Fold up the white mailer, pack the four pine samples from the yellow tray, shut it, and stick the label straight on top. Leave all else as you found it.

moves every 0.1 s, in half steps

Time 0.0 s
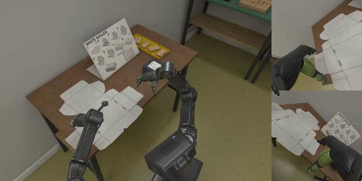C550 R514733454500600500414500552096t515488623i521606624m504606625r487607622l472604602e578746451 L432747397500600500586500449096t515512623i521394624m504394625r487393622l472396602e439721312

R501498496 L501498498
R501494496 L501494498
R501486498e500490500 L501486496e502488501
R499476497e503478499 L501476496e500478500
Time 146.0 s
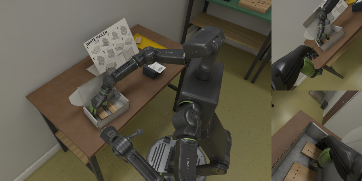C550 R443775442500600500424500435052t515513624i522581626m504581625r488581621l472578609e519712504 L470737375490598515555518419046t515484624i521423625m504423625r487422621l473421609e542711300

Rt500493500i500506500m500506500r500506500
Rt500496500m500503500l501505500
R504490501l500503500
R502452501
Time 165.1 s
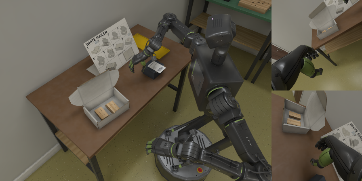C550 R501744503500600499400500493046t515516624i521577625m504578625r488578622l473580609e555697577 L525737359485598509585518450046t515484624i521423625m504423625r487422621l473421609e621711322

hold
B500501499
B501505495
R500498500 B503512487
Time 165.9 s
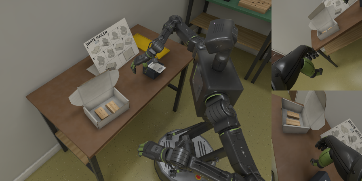C550 R505744500500600499400500502046t515516624i521577625m504578625r488578622l473580609e564697569 L514737354486598511579518441046t515484624i521423625m504423625r487422621l473421609e609711309

B511544452
B512549447
B513554443
B514557439
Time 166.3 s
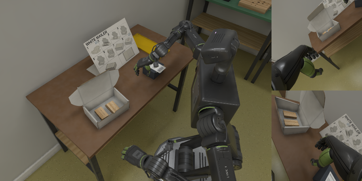C550 R510744494500600499402500519046t515516624i521577625m504578625r488578622l473580609e579697553 L495737349488598513568518429046t515484624i521423625m504423625r487422621l473421609e582711290

B515560435
B516563433
B516563432
B516564431
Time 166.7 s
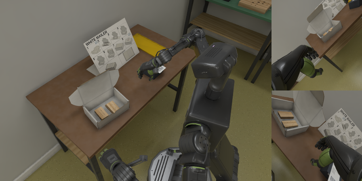C550 R514744485500600499408500538046t515516624i521577625m504578625r488578622l473580609e594697530 L470737346491598515553518417046t515484624i521423625m504423625r487422621l473421609e544711271

B516564432
B516562434
B516561434
B515558437
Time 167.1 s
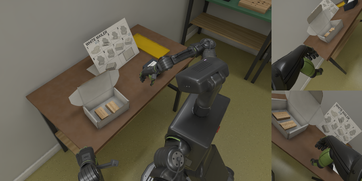C550 R516744477500600500416500554046t515516624i521577625m504578625r488578622l473580609e603697504 L448737348493598517537518409046t515484624i521423625m504423625r487422621l473421609e503711260

B513555441
B512551445
B511547451
B509541457
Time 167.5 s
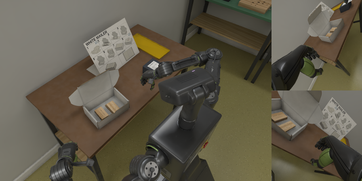C550 R516744468500600500427500568046t515516624i521577625m504578625r488578622l473580609e607697481 L426737354497598517520518404046t515484624i521423625m504423625r487422621l473421609e467711258

B508535462
B507529469
B505523476
B503515484
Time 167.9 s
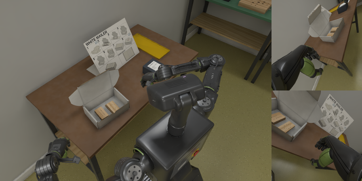C550 R516744464500600500433500575046t515516624i521577625m504578625r488578622l473580609e608697467 L416737358498598518511518402046t515484624i521423625m504423625r487422621l473421609e447711259

B501508491
hold
hold
R503498499
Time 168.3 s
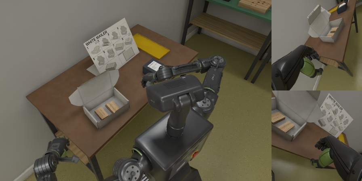C550 R517744464500600499434500575046t515516624i521577625m504578625r488578622l473580609e608697465 L416737359498598518510518402046t515484624i521423625m504423625r487422621l473421609e444711259

hold
hold
hold
hold
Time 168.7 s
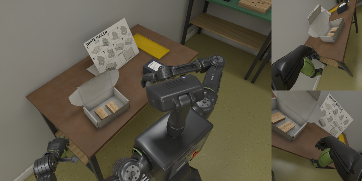C550 R516744464500600500434500575046t515516624i521577625m504578625r488578622l473580609e608697465 L415737359498598518511518402046t515484624i521423625m504423625r487422621l473421609e444711259

hold
R483484534482504519500 L488492543506490479500
R463470569464508538500 L472488586512478457500
R454466587456510548500 L464488606513474449500
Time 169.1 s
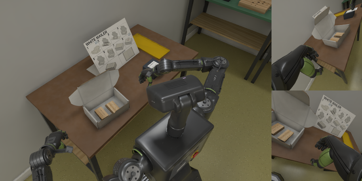C550 R512741470487598487436501577046t515516624i521577625m504578625r488578622l473580609e611697464 L413736367512597522521519404046t515484624i521423625m504423625r487422621l473421609e437705264

R452468587456508550500 L462488606513474449500
R453468585456510550500 L463488604515474450500
R453468580458510548500 L466488601514472452500
R445472578458510548500 L464490600515472450500
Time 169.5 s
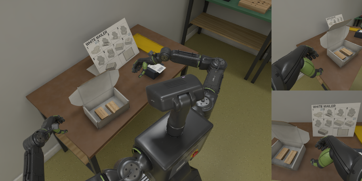C550 R498733489450575457440506580046t515516624i521577625m504578625r488578622l473580609e610700464 L405733393544582537548514413046t515484624i521423625m504423625r487422621l473421609e423693281

R434478573461512547500 L465490598515472450500
R420484566462512545500e433536524 L466492601515472450500
R416490552465510542500e426542521 L468492601515472450500e471522583
R444494528477506526500 L468492603515470448500e475542584
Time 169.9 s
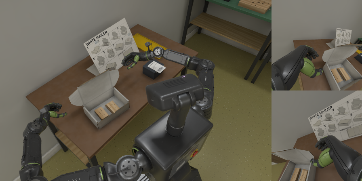C550 R481729501428543445443510582046t515516624i521577625m504578625r488578622l473580609e597707469 L399731416561557555567500426046t515484624i521423625m504423625r487422621l473421609e415693300

R482498508492504510500e479516505 L468492597515472448500e482548581
Re498502499 L482490559512482468500e489532551
L497492518507492488500e497514520
Le498502506
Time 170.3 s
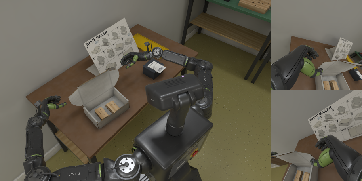C550 R480729502427541445444510582046t515516624i521577625m504578625r488578622l473580609e595709469 L395729427565540565573490433046t515484624i521423625m504423625r487422621l473421609e413699311

L501498498
hold
hold
hold
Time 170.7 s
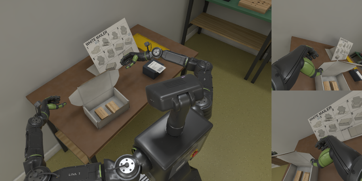C550 R480729502427541445444510582046t515516624i521577625m504578625r488578622l473580609e595710469 L395729428565540565574490433046t515484624i521423625m504423625r487422621l473421609e413699311

R500496496
hold
hold
hold
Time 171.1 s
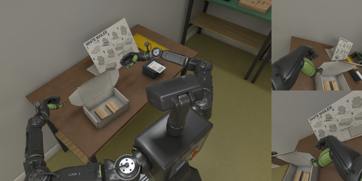C550 R480729501427541445444510582046t515516624i521577625m504578625r488578622l473580609e595709469 L395729428565540565574490433046t515484624i521423625m504423625r487422621l473421609e413699311

Le501510503
Re496502500 Le500522500
Le503532499
Le502532501
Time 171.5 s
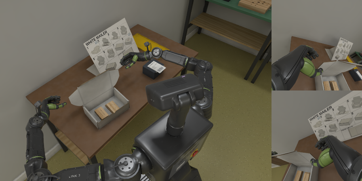C550 R480729501427541445444510582046t515516624i521577625m504578625r488578622l473580609e595709469 L395729428565540565573490433046t515484624i521423625m504423625r487422621l473421609e413703310

Le501528503
Le503534503
Le505536504
Le503534508
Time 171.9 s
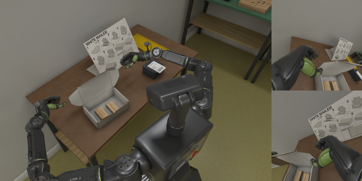C550 R480729501427541445444510582046t515516624i521577625m504578625r488578622l473580609e595709469 L395729427565540565574490433046t515484624i521423625m504423625r487422621l473421609e414710310

Le505538508
Le507540509
Le507536509
Le508538514
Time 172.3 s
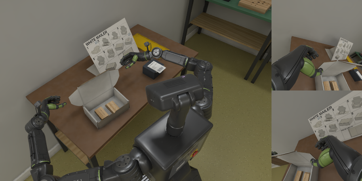C550 R480729501427541445444510582046t515516624i521577625m504578625r488578622l473580609e595710469 L395729428565540565574490433046t515484624i521423625m504423625r487422621l473421609e415717311

Le508534514
hold
hold
hold
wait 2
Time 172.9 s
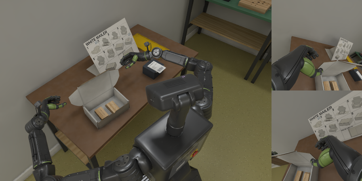C550 R480729501427541445444510582046t515516624i521577625m504578625r488578622l473580609e595710469 L395729428565540565573490433046t515484624i521423625m504423625r487422621l473421609e416722312

Re494520498
Re491534496 Le500506504
Re491538495
Re489534496
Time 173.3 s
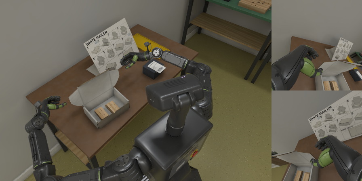C550 R480729501427541445444510582046t515516624i521577625m504578625r488578622l473580609e594715468 L395729428565540565574490433046t515484624i521423625m504423625r487422621l473421609e416722313

Re487534495
Re487530495
hold
hold
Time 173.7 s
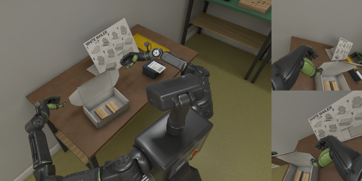C550 R480729501427541445444510582046t515516624i521577625m504578625r488578622l473580609e593720467 L395729428565540565573490433046t515484624i521423625m504423625r487422621l473421609e416722313

hold
R471514481 L522512526
R442528465 L544526553
R433534456 L554532561
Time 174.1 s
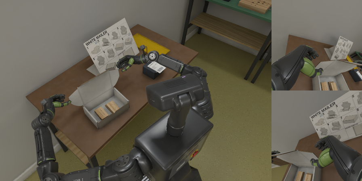C550 R474732498427541445444510582046t515516624i521577625m504578625r488578622l473580609e589722467 L400732433565540565573490433046t515484624i521423625m504423625r487422621l473421609e417724316

R442530457 L549528551
R461518466 L537518531
R482506480 L522508515
R495500490
